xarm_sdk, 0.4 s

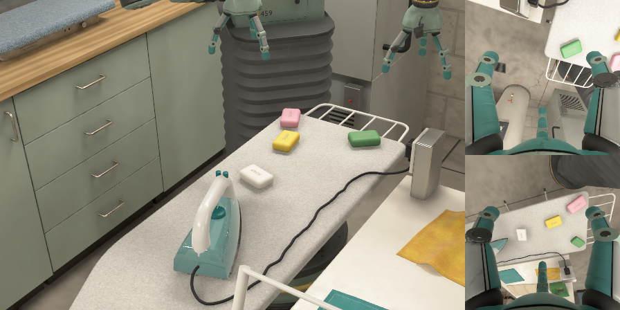R 420 -167 1153, 0 0 -100, 0 100 0, 142, tips 0 -81 147, 70 41 147, -70 41 147. L 569 235 1121, 0 0 -100, 0 -100 0, 142, tips 0 82 147, 71 -41 147, -71 -41 147. Camera 1985 -434 1799, -85 12 -52, 17 99 -4
right.set_servo_cartesian([420.4, -167.3, 1152.7, 180.0, -0.1, -180.0])
right.set_gripper_position(850)
right.move_thumb(0.0, -81.2, 146.7)
right.move_index(70.1, 40.6, 146.8)
right.move_middle(-70.1, 40.6, 146.8)
left.set_servo_cartesian([569.3, 234.6, 1121.3, -180.0, 0.0, 0.1])
left.set_gripper_position(850)
left.move_thumb(0.0, 82.0, 146.6)
left.move_index(71.1, -41.1, 146.5)
left.move_middle(-71.1, -41.1, 146.5)

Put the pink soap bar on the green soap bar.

right.set_servo_cartesian([413.1, -155.6, 1143.4, 179.9, -0.2, -166.1])
right.set_gripper_position(703)
right.move_thumb(0.0, -66.5, 146.9)
right.move_index(56.7, 32.5, 147.1)
right.move_middle(-56.7, 32.5, 147.1)
left.set_servo_cartesian([558.5, 284.5, 1121.2, -180.0, 0.0, 0.1])
